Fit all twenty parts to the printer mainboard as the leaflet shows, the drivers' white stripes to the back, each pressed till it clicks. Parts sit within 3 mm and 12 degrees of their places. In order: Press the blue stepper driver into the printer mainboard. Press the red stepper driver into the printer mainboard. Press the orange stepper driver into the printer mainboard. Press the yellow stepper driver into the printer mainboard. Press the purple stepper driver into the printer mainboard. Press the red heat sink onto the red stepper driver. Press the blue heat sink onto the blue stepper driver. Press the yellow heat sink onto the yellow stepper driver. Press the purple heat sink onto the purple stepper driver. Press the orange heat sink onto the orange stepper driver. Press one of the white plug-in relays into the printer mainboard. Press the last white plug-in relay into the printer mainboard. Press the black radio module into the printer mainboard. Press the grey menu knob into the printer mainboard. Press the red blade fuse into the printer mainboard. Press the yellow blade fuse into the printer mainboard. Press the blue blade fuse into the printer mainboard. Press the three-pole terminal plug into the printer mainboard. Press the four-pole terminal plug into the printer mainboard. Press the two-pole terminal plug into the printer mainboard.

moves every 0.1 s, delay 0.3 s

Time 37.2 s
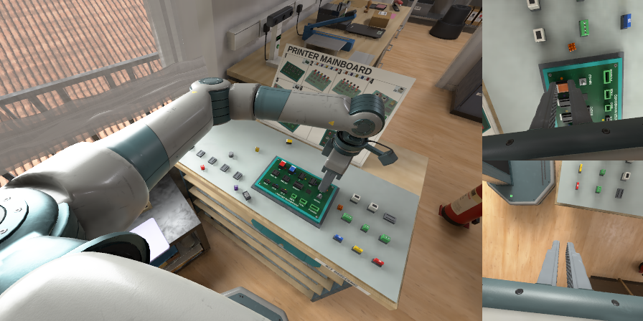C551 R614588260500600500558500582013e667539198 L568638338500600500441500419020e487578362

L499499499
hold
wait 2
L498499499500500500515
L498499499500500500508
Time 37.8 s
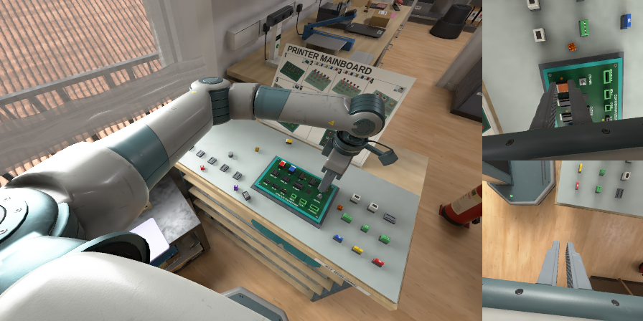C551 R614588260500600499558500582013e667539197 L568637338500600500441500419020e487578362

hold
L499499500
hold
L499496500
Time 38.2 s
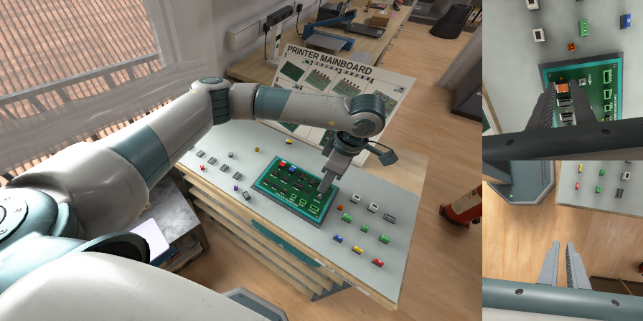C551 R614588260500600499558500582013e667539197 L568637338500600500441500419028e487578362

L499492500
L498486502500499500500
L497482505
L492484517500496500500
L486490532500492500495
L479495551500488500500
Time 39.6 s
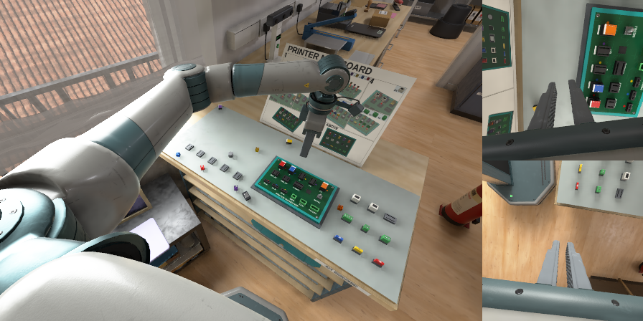C551 R614588260500600499558500582013e667539197 L557632368500600499462499407023e472572367

L493512513
L497507504
hold
hold
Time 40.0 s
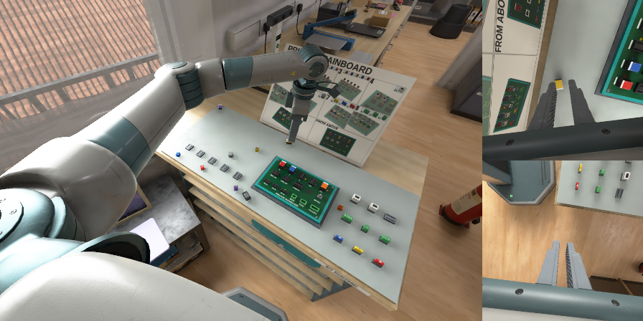C551 R614588260500600499558500582013e667539197 L550635388499600499478499403023e468572367

hold
L499504500
L499508500
L499513500
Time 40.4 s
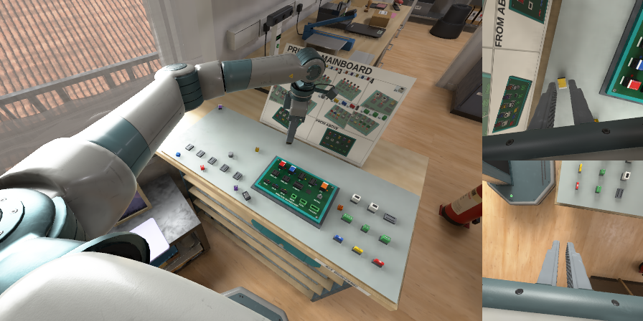C551 R614588260500600499558500582013e667539197 L549637389499600500478500402023e467573367

L499513500
L499510500
L499506499500499500477
hold
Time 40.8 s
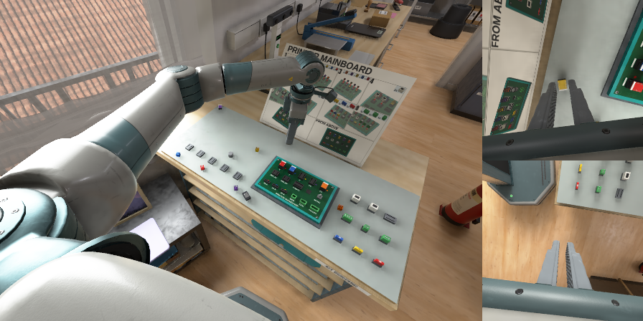C551 R614588260500600499558500582013e667539197 L549640389499600500478500402023e467574367

hold
hold
L499499500
L499495500
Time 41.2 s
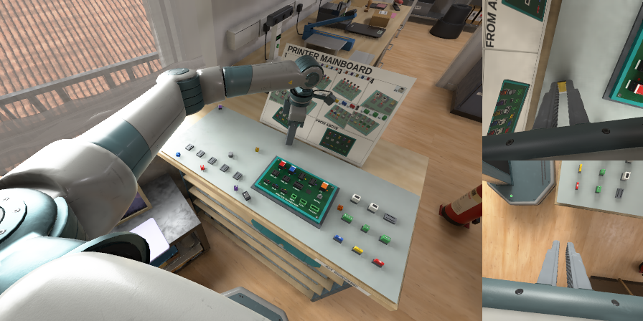C551 R614588260500600499558500582013e667539197 L549642389499600500479500402014e468575367

L499489499500502499500
L499479495500506499500
L499471490500513500500
L500470481500525500500
L501474473500537500500
L502484466500546500500
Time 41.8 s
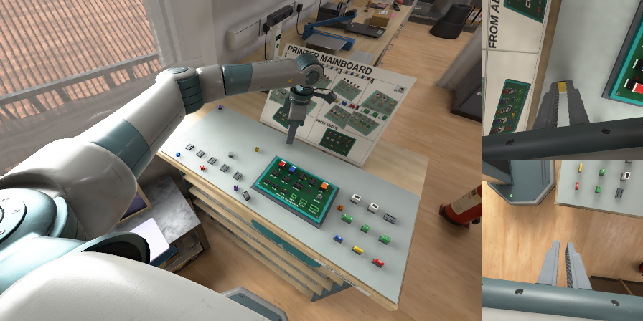C551 R614588260500600499558500582013e667539197 L550639389500600500477500403015e467574367

L502491463500551500500
L502497461499553501500
L503499460499554501500
L503499460499554500500
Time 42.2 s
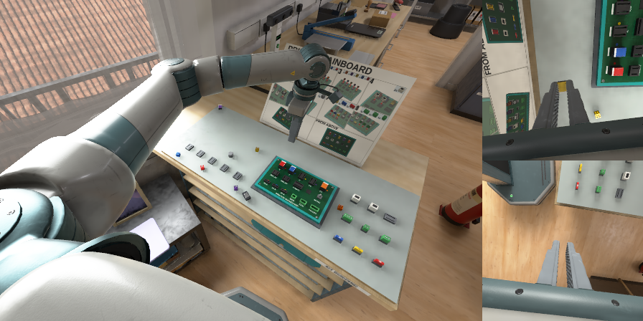C551 R614588260500600499558500582013e667539197 L550631382500600501446501416015e466569368

L503499460499554500500
L502499461499554500500
L502499461499554500500
L502499462500553500500
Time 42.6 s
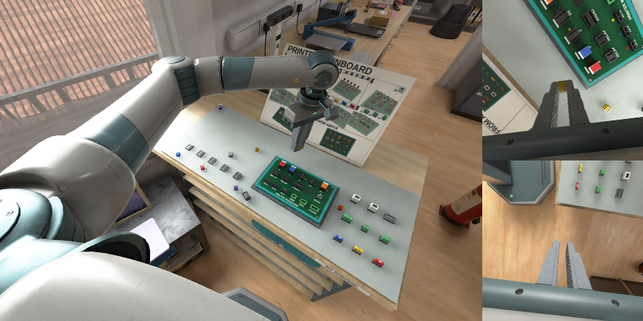C551 R614588260500600499558500582013e667539197 L552630370500600501408500461015e467569368

L502500463500550500500
L502504470500541500500
L501509478499530500500
L500511487499518500500
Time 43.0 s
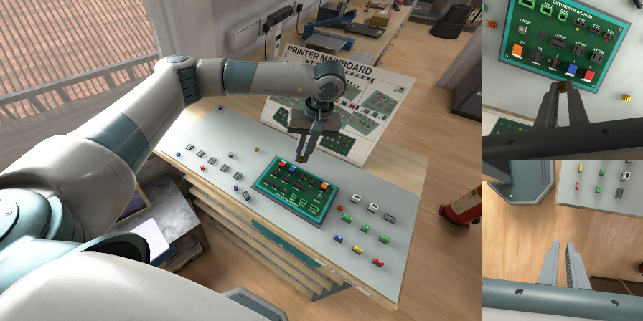C551 R614588260500600499558500582013e667539197 L553630357500600500402500520015e468568368

L499510494
hold
hold
hold
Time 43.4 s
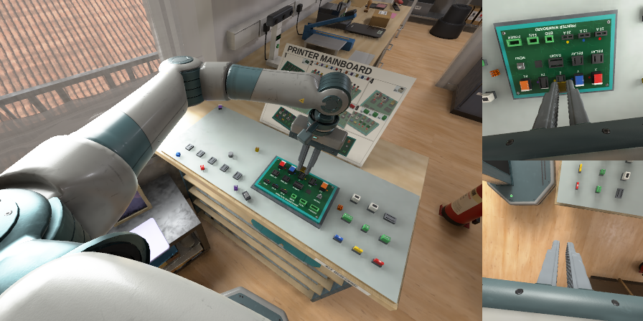C551 R614588260500600499558500582013e667539197 L554632350500600500416500554015e471569368

hold
L499502499
L499504499
L499505499
L499505499
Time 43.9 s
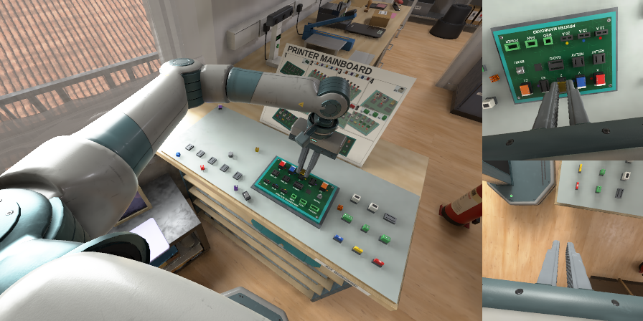C551 R614588260500600499558500582013e667539197 L554634349500600500419500558015e471570368

L499506500
L499507500
L499509499
L499509499
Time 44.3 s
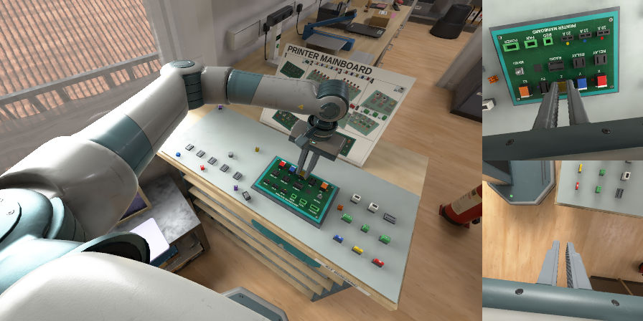C551 R614588260500600499558500582013e667539197 L554636348500600500419500558015e471571367

hold
hold
L498505499
L498502499
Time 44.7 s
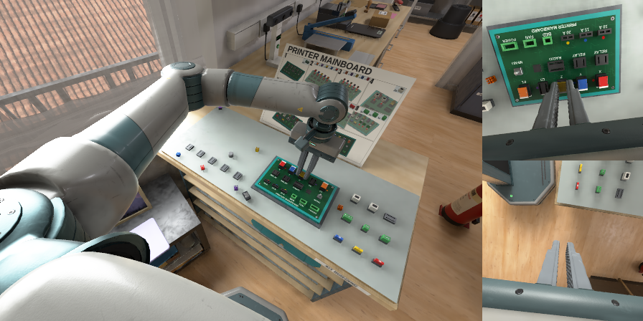C551 R614588260500600500558500582013e667539197 L554638349500600500419500558015e471572368

L498501499
hold
hold
L499499499500500500500
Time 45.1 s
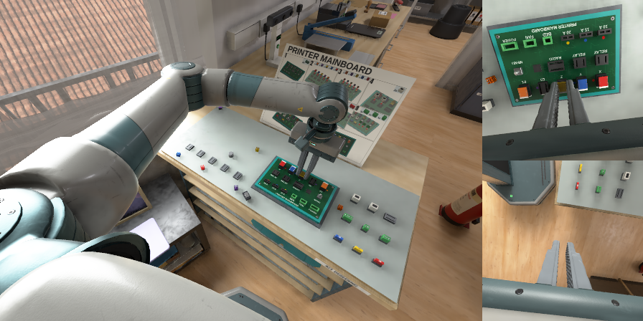C551 R614588260500600499558500582013e667539197 L554637349500600500419500558015e471572367

hold
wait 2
L499499499500500500514
L499499499500500500508
hold
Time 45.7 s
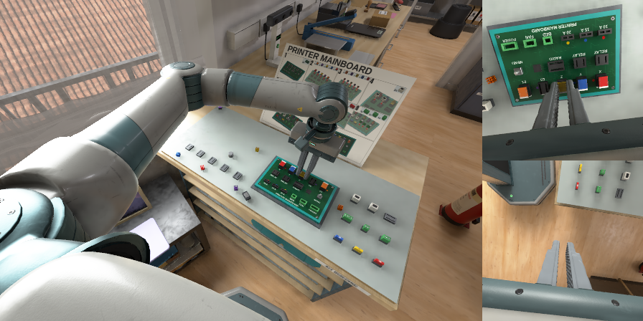C551 R614588260500600499558500582013e667539197 L554637349500600500419500558015e471571367

L498499500
hold
L498497500
L498494500
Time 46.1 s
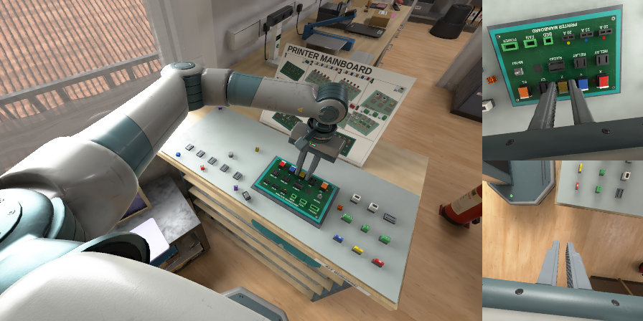C551 R614588260500600499558500582013e667539197 L554637348500600501419500558023e471571367

L497487502
L494481505500499500500
L486481517500496500500
L475487530500493500500
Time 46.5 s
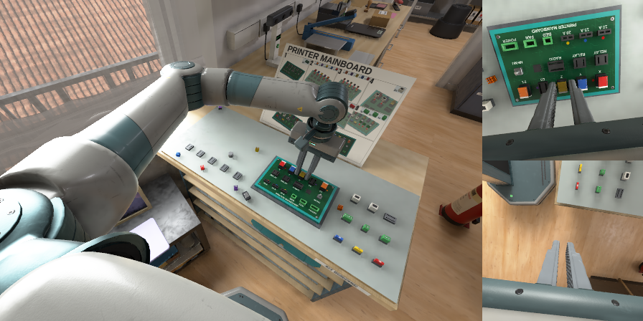C551 R614588260500600499558500582013e667539197 L554637349500600500419500558023e471571367

L464493545500490500500
L455497555500488500500
L451498560500487500500
L450499562500486500500
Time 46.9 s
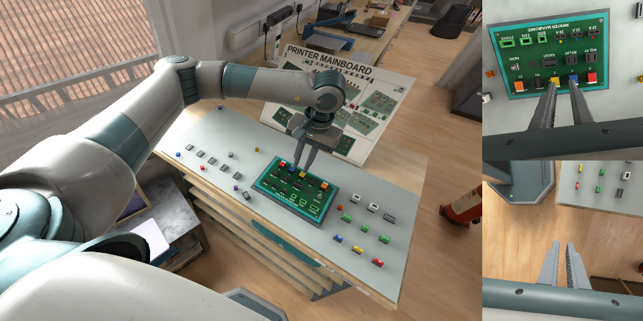C551 R614588260500600500558500582013e666539197 L550632353500600501417500555023e467568369

L450499562500486500500
L450499563500486500500
L449499563500486500500
L449500563501486500500
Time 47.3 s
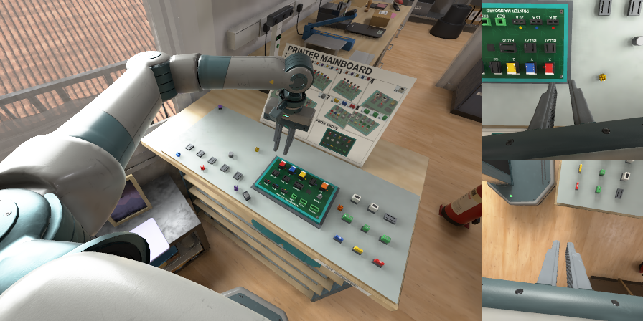C551 R614588260500600500558500582013e667539197 L536631371500600500410500543023e451566369

L449500562501486500500
L450499562501486500500
L450499563501486501500
L450499563501486501500
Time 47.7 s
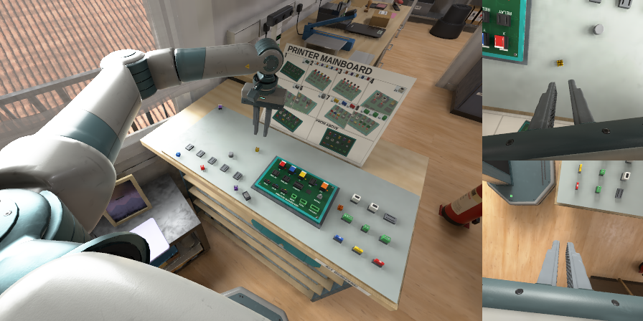C551 R614588260500600500558500582013e667539197 L520631391500600499404501529023e438565368

L450499563501486500500
L449499562501486500500
L450501561501486500500
L453503558501487501500
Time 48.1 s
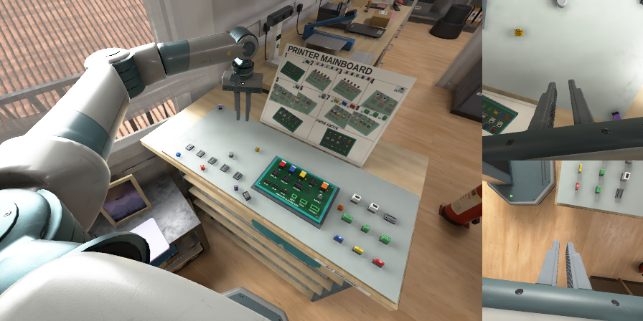C551 R614588260500600500558500582013e667539197 L505631412500600499401500513023e432564367

L462509547501489501500
L473514533501492501500
L484515519
L492512509
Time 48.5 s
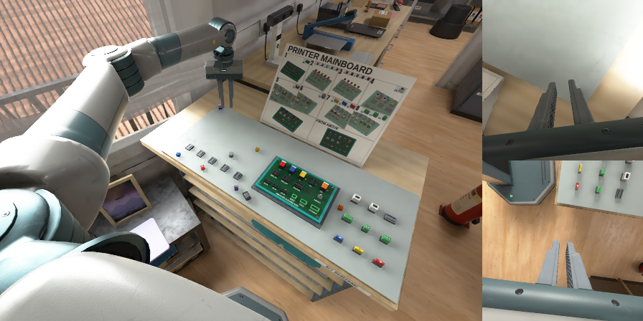C551 R614588260500600500558500582013e667539197 L489632432500600499400500498023e433563368

L497507503
hold
L500501499501500500500
hold
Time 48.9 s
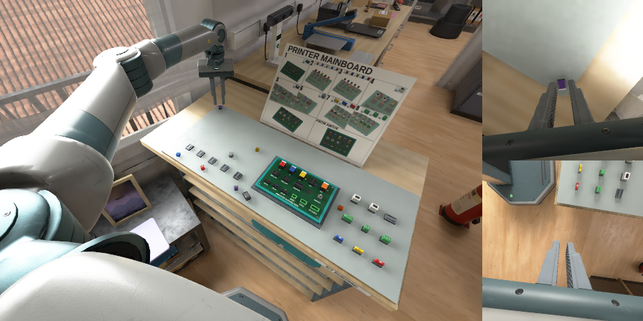C551 R614588260500600499558500582013e667539196 L482636440500600499400500491023e437564368

hold
hold
hold
hold
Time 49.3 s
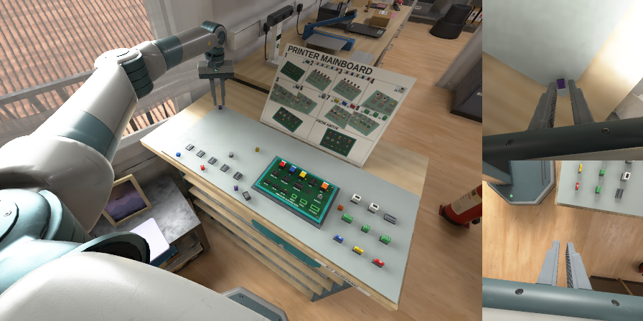C551 R614588260500600499558500582013e667539197 L482637441500600500400500491023e437565368

L500499498
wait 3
L500499500
L501501500
L501503501
L501506500
L500509500
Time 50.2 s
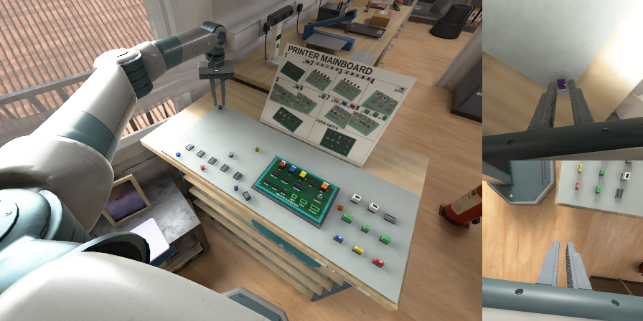C551 R614588260500600499558500582013e667539197 L482637441500600500400500491023e437565368

L499511499
L499509499
L499506499500501500477
hold
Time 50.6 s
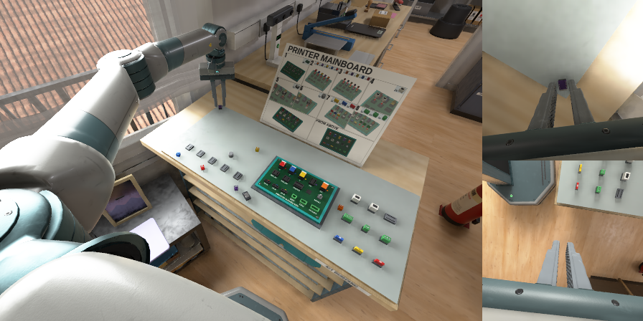C551 R614588260500600499558500582013e667539197 L482639441500600500400500491023e438566368

hold
hold
L500500499
L500496499
